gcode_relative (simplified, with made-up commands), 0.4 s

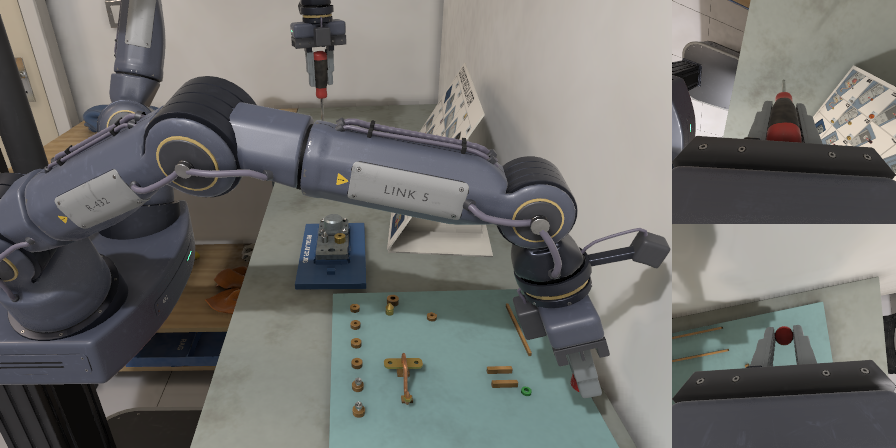R 744 -345 934, 38 -4 -93, -11 -99 0, 23. L 429 385 1102, 1 0 -100, 96 28 1, 29. Base. Camera 498 -761 1350, -4 88 -47, 100 2 -4

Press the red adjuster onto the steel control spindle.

T1 G91 G1 X-58.2 Y75.3 Z9.1 A0.2 B0.0 C2.8 S13.8
T2 G91 G1 X0.0 Y0.0 Z0.0 A0.0 B0.0 C0.0 S1.4
